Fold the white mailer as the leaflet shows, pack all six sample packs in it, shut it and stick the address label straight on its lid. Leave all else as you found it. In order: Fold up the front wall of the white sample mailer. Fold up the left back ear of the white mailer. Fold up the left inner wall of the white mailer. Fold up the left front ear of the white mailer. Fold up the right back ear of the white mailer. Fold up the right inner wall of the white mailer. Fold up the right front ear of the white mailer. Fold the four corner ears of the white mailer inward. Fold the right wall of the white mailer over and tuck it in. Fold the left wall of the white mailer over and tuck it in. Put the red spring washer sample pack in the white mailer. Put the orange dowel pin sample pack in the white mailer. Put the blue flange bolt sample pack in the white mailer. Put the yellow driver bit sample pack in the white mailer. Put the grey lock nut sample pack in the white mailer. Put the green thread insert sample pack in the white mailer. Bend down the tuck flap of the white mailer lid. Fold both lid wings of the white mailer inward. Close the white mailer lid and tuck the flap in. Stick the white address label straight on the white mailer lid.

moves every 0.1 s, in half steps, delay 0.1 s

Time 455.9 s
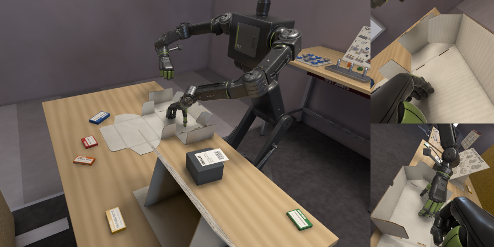C532 R476644582503599490530490405006t516516607i520531583m506543574r490540566l478539559e493596678 L491677539499600500563501422080t515503624i522407626m504409624r488405622l472405607e566600486

Rt503491512i501522535m499503521r500498512l501498506
Rt500482516i502550541m498525542r498512541l501500526
Rt499476511i501564526m498548543r497546553l497524546
Rt498481504i500549506m499557527r497564539l493555539
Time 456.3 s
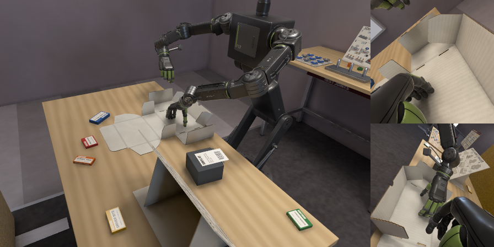C532 R476644582503599490530490405060t517498623i521579628m504566617r488552608l479540589e493596678 L491677539499600500563501422080t515503624i522407626m504409624r488405622l472405607e566600486

Rt498490500m500533510r499553514l492557517
Ri500510497m500519500r501522500l496538498
Rm500507499r501509498l499518493
Rr500504499
